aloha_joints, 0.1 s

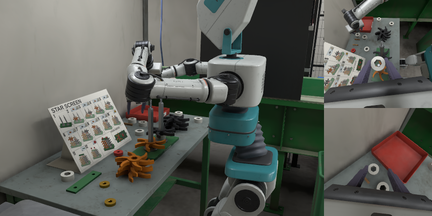R joints 87 25 -105 59 60 -76 96, 678 -333 76, 33 -46 -82, -80 -59 1, 74. L joints 97 43 -73 112 107 -73 -7, 423 29 297, 11 -56 -82, -98 -19 0, 50. Torso joints 337. Base. Camera -137 1348 630, 34 -90 -27, -93 -36 1
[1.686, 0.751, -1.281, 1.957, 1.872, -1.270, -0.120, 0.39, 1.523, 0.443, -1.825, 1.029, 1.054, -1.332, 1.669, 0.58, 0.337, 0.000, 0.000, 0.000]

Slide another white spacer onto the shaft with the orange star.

[1.696, 0.747, -1.275, 1.951, 1.882, -1.280, -0.119, 0.32, 1.497, 0.303, -1.815, 0.751, 1.088, -1.338, 1.641, 0.58, 0.331, 0.000, 0.000, 0.000]
